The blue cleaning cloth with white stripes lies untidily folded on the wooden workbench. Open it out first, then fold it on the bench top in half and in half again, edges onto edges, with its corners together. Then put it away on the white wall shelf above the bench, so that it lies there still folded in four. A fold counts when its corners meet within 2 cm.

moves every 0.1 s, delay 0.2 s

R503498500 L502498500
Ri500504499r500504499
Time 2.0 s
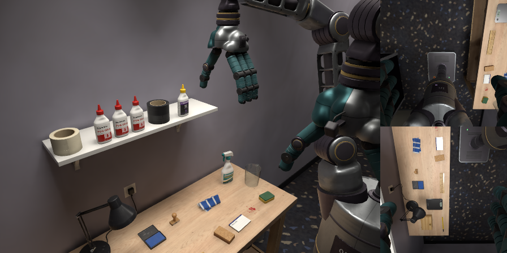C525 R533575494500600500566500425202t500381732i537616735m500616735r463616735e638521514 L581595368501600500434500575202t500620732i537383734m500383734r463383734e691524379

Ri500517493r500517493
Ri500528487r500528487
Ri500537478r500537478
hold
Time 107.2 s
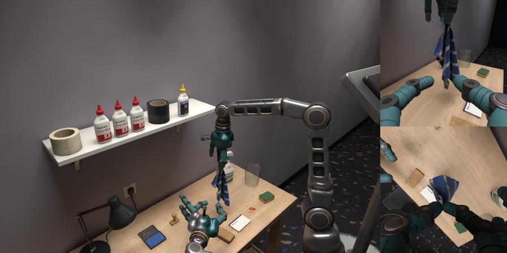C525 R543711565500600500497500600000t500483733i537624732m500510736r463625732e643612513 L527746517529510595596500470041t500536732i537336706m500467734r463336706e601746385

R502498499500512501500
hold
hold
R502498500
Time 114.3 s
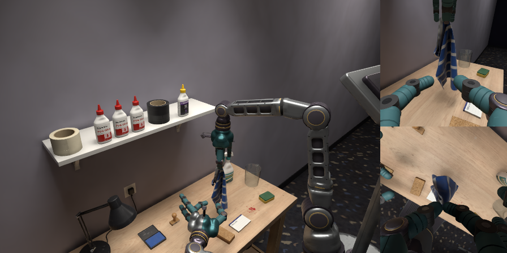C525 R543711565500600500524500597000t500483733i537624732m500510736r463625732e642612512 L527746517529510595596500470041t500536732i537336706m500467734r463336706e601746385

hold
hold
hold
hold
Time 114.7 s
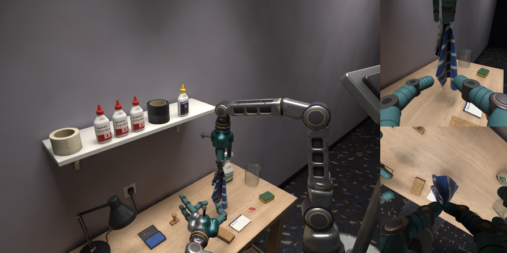C525 R543711565500600500524500597000t500483733i537624732m500510736r463625732e642612512 L527746517529510595596500470041t500536732i537336706m500467734r463336706e601746385

hold
hold
hold
hold
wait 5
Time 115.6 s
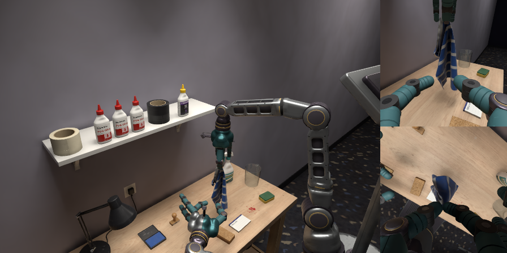C525 R543711565500600500524500597000t500483733i537624732m500510736r463625732e642612512 L527746517529510595596500470041t500536732i537336706m500467734r463336706e601746385

hold
hold
hold
hold
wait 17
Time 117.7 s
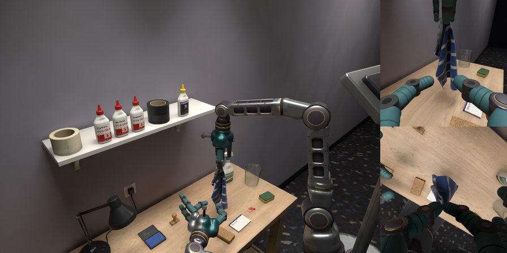C525 R543711565500600500524500597000t500483733i537624732m500510736r463625732e642612512 L527746517529510595596500470041t500536732i537336706m500467734r463336706e601746385

hold
hold
hold
hold
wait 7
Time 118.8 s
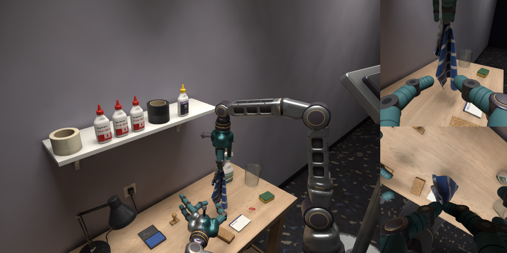C525 R543711565500600500524500597000t500483733i537624732m500510736r463625732e642612512 L527746517529510595596500470041t500536732i537336706m500467734r463336706e601746385

hold
hold
hold
hold
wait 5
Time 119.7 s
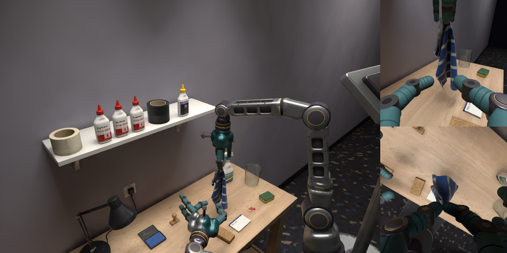C525 R543711565500600500524500597000t500483733i537624732m500510736r463625732e642612512 L527746517529510595596500470041t500536732i537336706m500467734r463336706e601746385

hold
hold
hold
hold
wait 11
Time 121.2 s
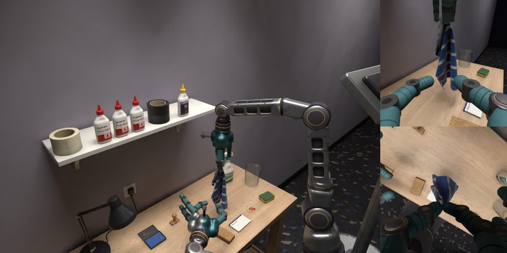C525 R543711565500600500524500597000t500483733i537624732m500510736r463625732e642612512 L527746517529510595596500470041t500536732i537336706m500467734r463336706e601746385

hold
hold
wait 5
R504488496 L510504501500496500500t500498500e506506479
R507479493 L519510503501492500500m500501500e514512456
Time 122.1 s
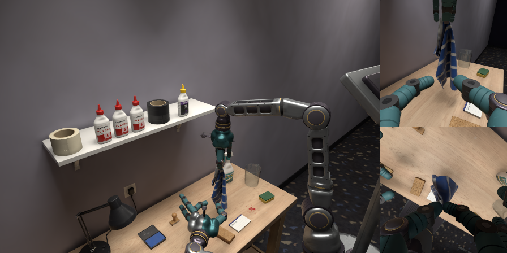C525 R543711565500600500524500597000t500483733i537624732m500510736r463625732e642612512 L527746517529510595596500470041t500536732i537336706m500467734r463336706e601746385

R510471490 L526512504502489499500t500498500e518512447
R511469491 L528511509501489496500e518510455
R510468491 L527510516500490494500t500496499i500504503m500505499r500504503e514510469
R510469491 L525508523501492492500t500498500i500499500m500503501r500499500e509507482
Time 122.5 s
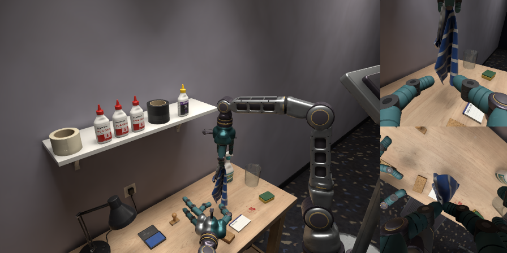C525 R545702562499600500525500597000t500483733i537624732m500510736r463625732e645611511 L534750520518509598598499482039t500534732i537336706m500468734r463336706e606749370

R510468491 L522504526501493491500t500497499i500501501m500503499r500501501e505505491
R510468490 L521503526500493491500t500499500i500498498m500500501r500498498e502502496
R508473491 L518502521500494493500
R505485495 L511500510i500499499r500499499
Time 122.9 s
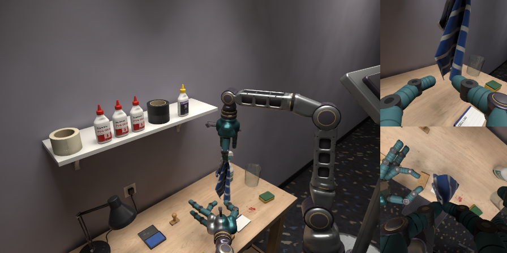C525 R549689558499600501525500597000t500483733i537624732m500510736r463625732e651611509 L542754530507507600599487494033t500532732i537337707m500471734r463337707e611751360

L504499502
hold
hold
hold
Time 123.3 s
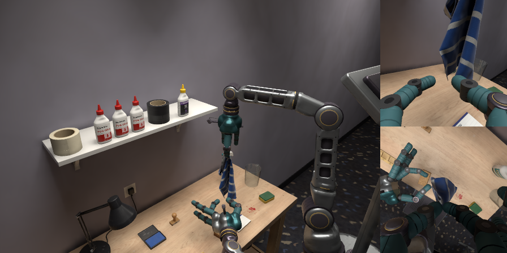C525 R550684556499600500524500597000t500483733i537624732m500510736r463625732e652610508 L546755534503506600598482498033t500532732i537336706m500470735r463336706e611751359

hold
R503498500 L503497500
hold
hold
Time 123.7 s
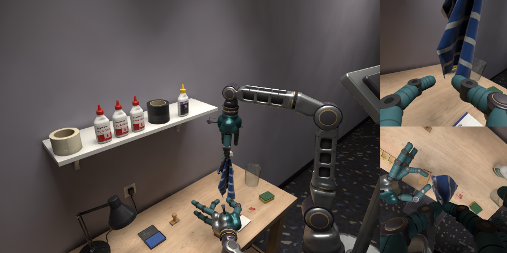C525 R550685556500600500524500597000t500483733i537624732m500510736r463625732e652610509 L546754534503506600598482498033t500532732i537336706m500470735r463336706e611751359

R502498500
hold
hold
hold
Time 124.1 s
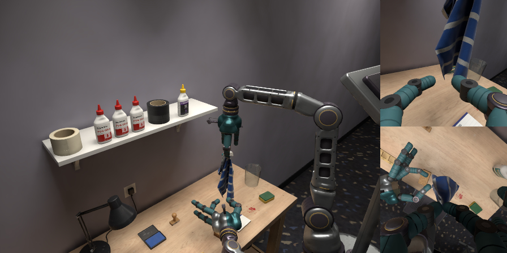C525 R550685557500600500524500597000t500483733i537624732m500510736r463625732e652610509 L546754534503506600598482498033t500532732i537336706m500470735r463336706e611751359

hold
hold
hold
hold
hold
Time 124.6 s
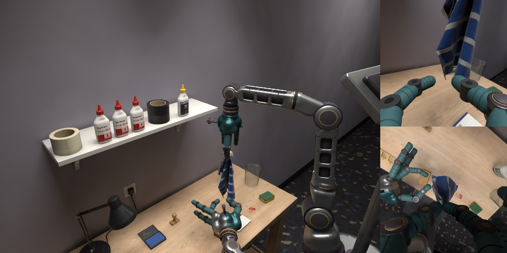C525 R550685557500600500524500597000t500483733i537624732m500510736r463625732e652610509 L546754534503506600598482498033t500532732i537336706m500470735r463336706e611751359

hold
hold
hold
hold
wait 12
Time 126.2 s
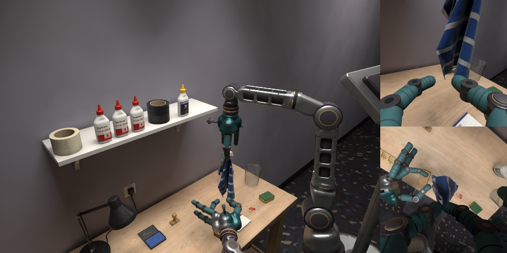C525 R550685557500600500524500597000t500483733i537624732m500510736r463625732e652610509 L546754534503506600598482498033t500532732i537336706m500470735r463336706e611751359

hold
hold
hold
hold
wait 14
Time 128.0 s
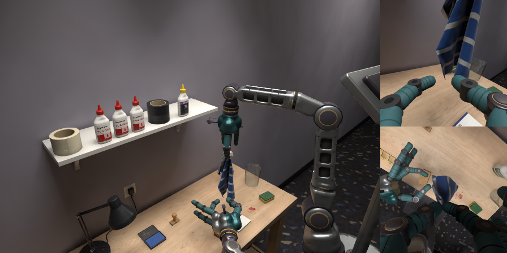C525 R550685557500600500524500597000t500483733i537624732m500510736r463625732e652610509 L546754534503506600598482498033t500532732i537336706m500470735r463336706e611751359

hold
hold
hold
hold
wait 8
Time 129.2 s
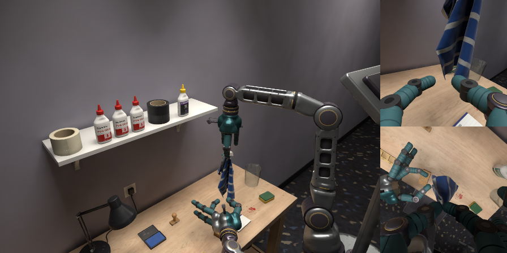C525 R550685557500600500524500597000t500483733i537624732m500510736r463625732e652610509 L546754534503506600598482498033t500532732i537336706m500470735r463336706e611751359

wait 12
L502500510
L502501521
L503503528
L503502528
L503502526
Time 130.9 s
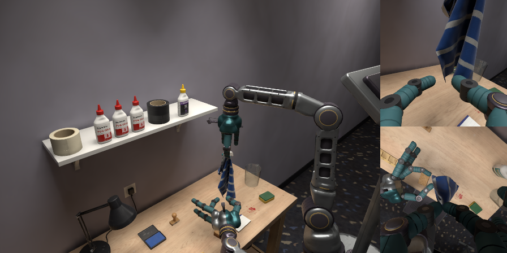C525 R550685557500600500524500597000t500483733i537624732m500510736r463625732e652610509 L546755539504506600598482497033t500532732i537336706m500470735r463336706e610751362

L503502524
L503501515
L502499506
hold
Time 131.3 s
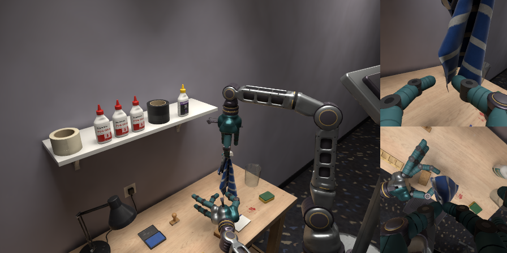C525 R550685556500600500524500597000t500483733i537624732m500510736r463625732e652610509 L547757550504506600598482497033t500532732i537336706m500470735r463336706e606752371

L501498499
hold
hold
L502498500
hold
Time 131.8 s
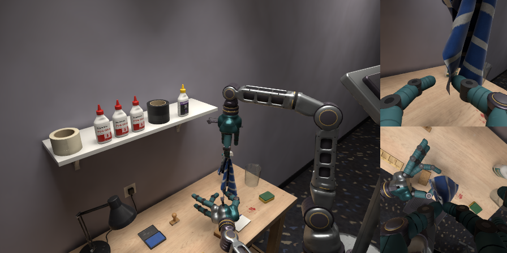C525 R550685557500600500524500597000t500483733i537624732m500510736r463625732e652610509 L546757550503506600598482498033t500532732i537336706m500470735r463336706e606752371

hold
hold
hold
hold
hold
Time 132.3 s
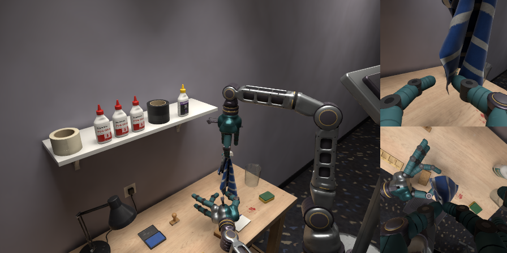C525 R550685557500600500524500597000t500483733i537624732m500510736r463625732e652610509 L547757551503506600598482498033t500532732i537336706m500470735r463336706e606752371

hold
hold
hold
hold
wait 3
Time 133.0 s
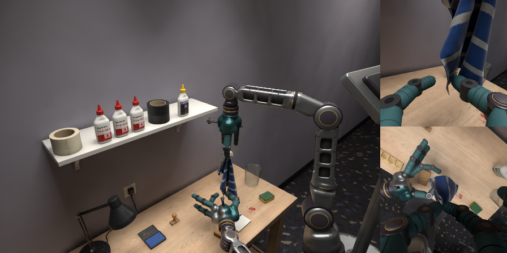C525 R550685557500600500524500597000t500483733i537624732m500510736r463625732e652610509 L547757551503506600598482498033t500532732i537336706m500470735r463336706e606752371

hold
hold
hold
hold
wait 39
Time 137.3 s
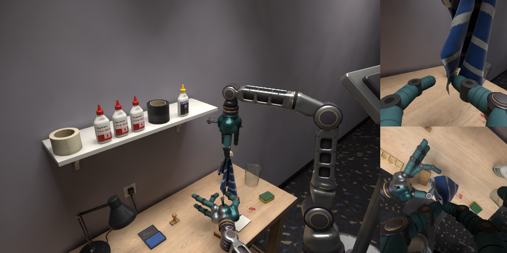C525 R550685557500600500524500597000t500483733i537624732m500510736r463625732e652610509 L547757551503506600598482498033t500532732i537336706m500470735r463336706e606752371

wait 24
Lm500502500
Lt500496500m500506500
hold
Lt500496500m500506500
Lt500496500m500506500
Lt500496500m500506500
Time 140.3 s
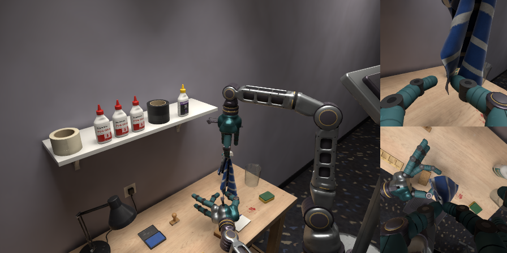C525 R550685557500600500524500597000t500483733i537624732m500510736r463625732e652610509 L547757551503506600598482498025t500529732i537336706m500475735r463336706e606752371

Lt500496501m500506500
Lt500496500m500506499
Lt500495500m500506500
Lt500495500m500505500
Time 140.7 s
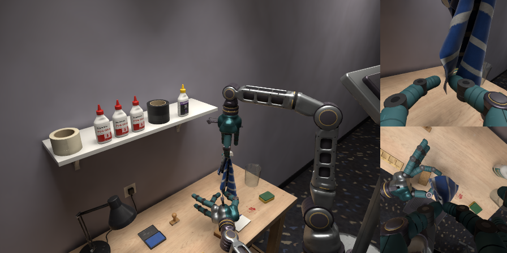C525 R550685557500600500524500597000t500483733i537624732m500510736r463625732e652610509 L547757551503506600598482498014t500525732i537336706m500482735r463336706e606752371

Lt500495500m500505500
Lt500495500m500505500
Lt500495500m500505500
Lt500495500m500505500
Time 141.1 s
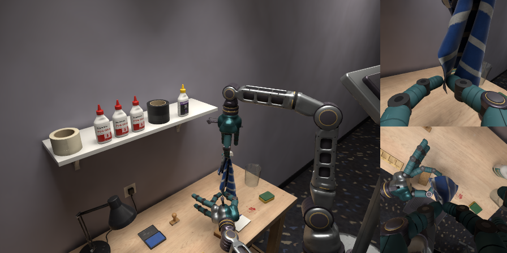C525 R550685557500600500524500597000t500483733i537624732m500510736r463625732e652610509 L547757551503506600598482498003t500519732i537336706m500488735r463336706e606752371

Lt500495500m500506500
Lt500497499m500506499
Lt500495498i500502502m500508497r500502502
Lt500491496i500508507m500512494r500508507
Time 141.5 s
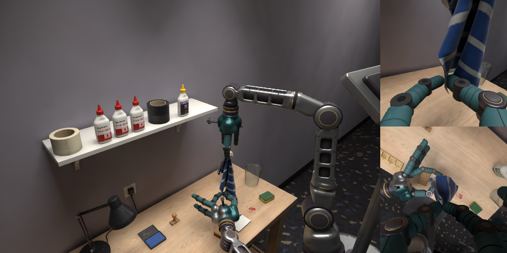C525 R550685557500600500524500597000t500483733i537624732m500510736r463625732e652610509 L547757551503506600598482498000t500517733i537336706m500490736r463336706e606752371

Lt500489496i500510508m500515493r500510508
Li500510508r500510508
Li500510508r500510508
Li500510507r500510507
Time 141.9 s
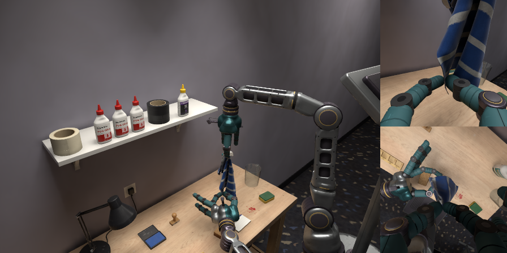C525 R550685557500600500524500597000t500483733i537624732m500510736r463625732e652610509 L547757551503506600598482498000t500517733i537344713m500490736r463344713e606752371

Li500511507r500511507
Li500511507r500511507
Li500511507r500511507
Li500511506r500511506
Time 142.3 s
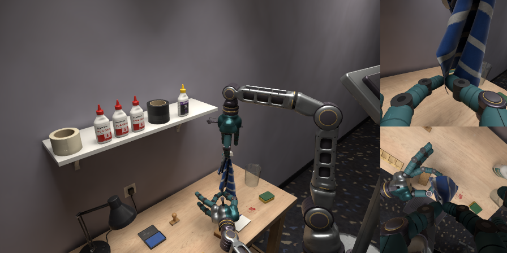C525 R550685557500600500524500597000t500483733i537624732m500510736r463625732e652610509 L547757551503506600598482498000t500517733i537356722m500490736r463356722e606752371

L501498499i500511506r500511506
Li500509505r500509505
Li500508504r500508504
hold
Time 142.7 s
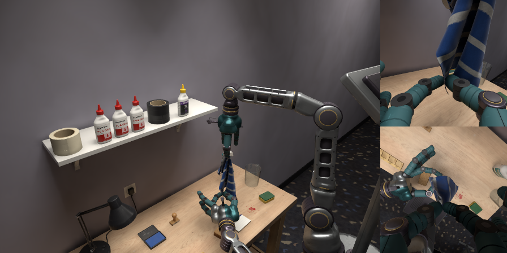C525 R550685557500600500524500597000t500483733i537624732m500510736r463625732e652610509 L546757550503506600598482498000t500517733i537369729m500490736r463369729e606752371

hold
hold
Lr500501500
hold
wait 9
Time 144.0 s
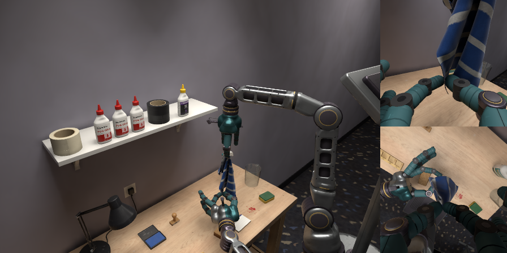C525 R550685557500600500524500597000t500483733i537624732m500510736r463625732e652610509 L546757550503506600598482498000t500517733i537375732m500490736r463376732e606752371

hold
hold
hold
hold
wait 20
